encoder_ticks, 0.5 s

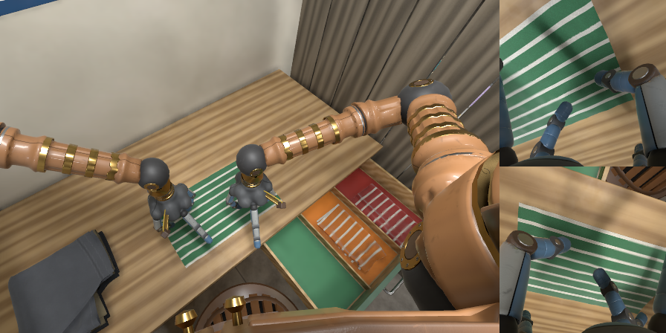R joints 44 74 -121 127 56 -76 8, 449 -113 942, 2 1 -100, 11 99 1, 54, tips 0 -37 179, 146 0 158, 0 37 179, -146 0 157. L joints 34 91 -132 123 65 -55 43, 474 135 929, 0 0 -100, -60 80 0, 54, tips 0 37 179, 143 0 160, 0 -37 179, -145 0 158. Torso joints 508. Base. Head -15 57. Camera 105 -18 1739, 52 -14 -84, -26 -97 0
2551,2893,671,3494,2689,1181,2138,54,0,-37,179,146,0,158,0,37,179,-146,0,157,2438,3078,548,3443,2782,1417,2540,54,0,37,179,143,0,160,0,-37,179,-145,0,158,508,0,0,2048,1878,2696

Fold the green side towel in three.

2424,2863,684,3465,2699,1163,2101,54,0,-37,179,145,0,158,0,36,179,-146,0,158,2383,3101,566,3303,2914,1463,2213,54,0,37,179,147,0,156,0,-37,179,-146,0,157,510,0,0,2048,1877,2697
